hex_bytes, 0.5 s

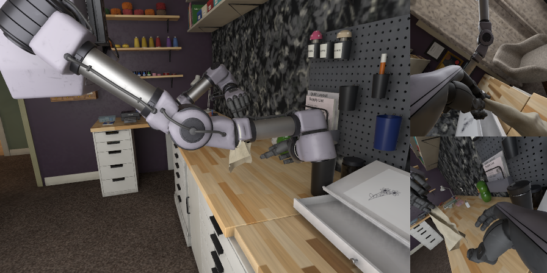R 202 273 779, -67 47 57, 65 0 76, 50, tips 15 14 125, 23 79 125, 5 80 126, -11 40 66, -27 38 60. L 120 180 896, 28 86 -42, 10 41 91, 0, tips 14 -40 125, 21 -51 125, 5 -50 126, -12 -41 59, -27 -39 54. Base. Camera 495, -1 26 97, 100 4 0

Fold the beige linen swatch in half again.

8008008008008008007A2800800800800800800800800800800800800800800800800800800800800800FFF800800800800800800800800800800800800800800800800800800
